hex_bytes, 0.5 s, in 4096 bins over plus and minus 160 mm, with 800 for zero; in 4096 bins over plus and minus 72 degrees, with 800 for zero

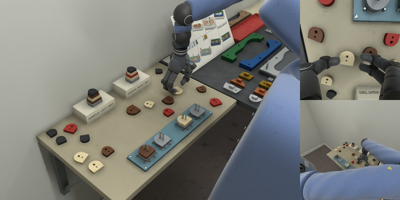R 135 926 1242, -1 100 -2, -71 -2 -71, 50, tips 0 -37 160, 15 36 162, -15 36 162. Base. Camera 967, 1 63 78, 100 -1 0

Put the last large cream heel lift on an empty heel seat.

7837B58A47FC7F7896AB7800800800800800800800800800800800800
